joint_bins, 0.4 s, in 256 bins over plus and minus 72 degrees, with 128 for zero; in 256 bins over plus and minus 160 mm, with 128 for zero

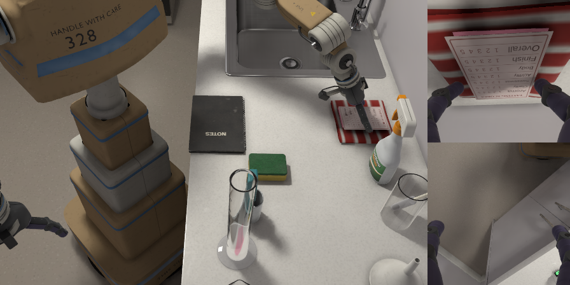R joints 130 1 135 77 54 48 103, 455 -427 1107, 0 0 -100, 0 100 0, 126, tips 0 -74 146, 0 74 147. L joints 88 19 -118 29 -58 -4 62, 616 458 946, 36 36 -86, -71 70 0, 85, tips 0 51 146, 0 -50 147. Torso joints 567. Camera 913 -405 1805, -46 44 -77, 69 72 0

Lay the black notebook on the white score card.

128 128 128 128 128 128 128 255 128 128 128 128 128 128 140 145 135 169 120 114 134 193 128 131 128 128 125 128 128
